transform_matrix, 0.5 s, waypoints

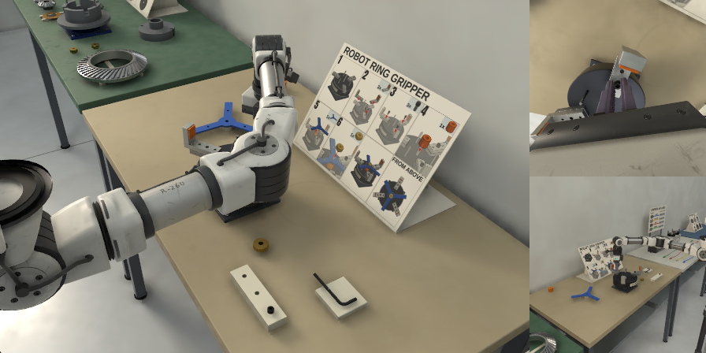R 798 310 131, 1 1 -100, 54 -84 0, 12. Base. Camera 276 -556 796, 41 68 -61, 86 -51 1
matrix: 0.843 0.538 0.011 0.798 0.538 -0.843 0.008 0.310 0.013 -0.001 -1.000 0.131; gripper: 0.012
base: 0.000 0.000 0.000

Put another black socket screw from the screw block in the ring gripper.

matrix: 0.799 -0.602 0.005 0.799 -0.602 -0.799 0.005 0.311 0.001 -0.007 -1.000 0.129; gripper: 0.000
